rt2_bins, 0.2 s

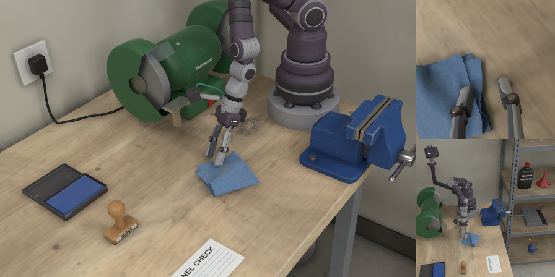R 232 160 922, 37 22 -91, 35 -93 -8, 30. Camera 298 994 1564, -5 -81 -58, -99 11 -6

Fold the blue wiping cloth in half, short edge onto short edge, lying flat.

0 127 127 145 125 130 128 174
